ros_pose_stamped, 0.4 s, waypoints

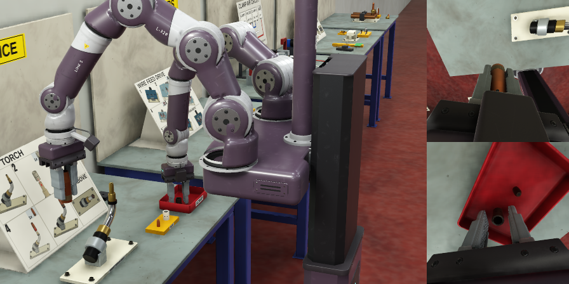R 407 -291 825, 0 0 -100, -76 -65 1, 36. L 424 291 1083, 0 0 -100, -30 -95 0, 25. Base. Camera -404 1474 1668, 34 -88 -32, -93 -36 -1
right_pose: {position: {x: 0.4067, y: -0.2911, z: 0.8250}, orientation: {x: 0.908, y: -0.419, z: 0.000, w: 0.003}}
right_gripper: {position: 0.0361}
left_pose: {position: {x: 0.4243, y: 0.2907, z: 1.0826}, orientation: {x: -0.988, y: 0.153, z: -0.001, w: 0.000}}
left_gripper: {position: 0.0248}
base: {forward: 0.0000, left: 0.0000, turn_left: 0.000}

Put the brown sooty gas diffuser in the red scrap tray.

right_pose: {position: {x: 0.4067, y: -0.2918, z: 0.8329}, orientation: {x: 0.908, y: -0.419, z: 0.000, w: 0.003}}
left_pose: {position: {x: 0.4243, y: 0.2907, z: 1.0829}, orientation: {x: -0.988, y: 0.153, z: -0.001, w: 0.001}}
left_gripper: {position: 0.0000}
